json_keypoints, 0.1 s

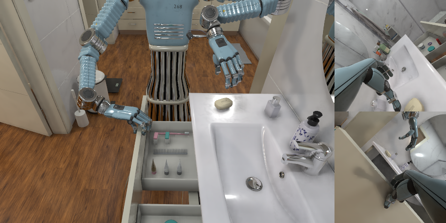R 560 -118 760, 21 20 -96, -1 98 21, 21, tips 16 71 127, 25 108 127, 7 110 127, -11 110 123, -28 113 106. L 466 218 961, -5 16 -99, -96 -28 0, 85, tips 16 -37 127, 25 -138 127, 6 -139 127, -11 -139 122, -28 -142 107. Camera 1203 4 1404, -77 -1 -64, -1 100 1
{"right": {"points": [535.6, -142.0, 875.0, 560.4, -137.7, 755.9, 560.2, -97.5, 764.4], "thumb": [16.3, 71.3, 127.1], "index": [24.8, 108.2, 127.3], "middle": [6.6, 109.5, 127.2], "ring": [-11.3, 110.4, 122.9], "little": [-27.7, 113.3, 106.4]}, "left": {"points": [471.6, 198.9, 1079.0, 415.4, 203.5, 960.7, 516.0, 233.3, 960.6], "thumb": [16.2, -37.1, 127.0], "index": [24.7, -138.3, 127.4], "middle": [6.4, -138.7, 127.2], "ring": [-11.3, -139.3, 122.3], "little": [-27.7, -142.0, 106.6]}}

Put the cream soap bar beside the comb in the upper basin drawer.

{"right": {"points": [536.0, -173.5, 875.7, 560.7, -161.5, 758.2, 560.8, -136.8, 763.5], "thumb": [17.4, 88.9, 122.0], "index": [23.6, 94.3, 124.3], "middle": [6.5, 99.6, 125.3], "ring": [-11.3, 105.7, 121.9], "little": [-27.7, 110.9, 106.4]}, "left": {"points": [464.8, 207.3, 1046.2, 409.1, 213.5, 928.9, 502.5, 248.9, 928.9], "thumb": [16.2, -38.9, 127.0], "index": [24.7, -135.9, 127.4], "middle": [6.4, -137.3, 127.2], "ring": [-11.3, -139.5, 122.4], "little": [-27.7, -142.4, 106.3]}}
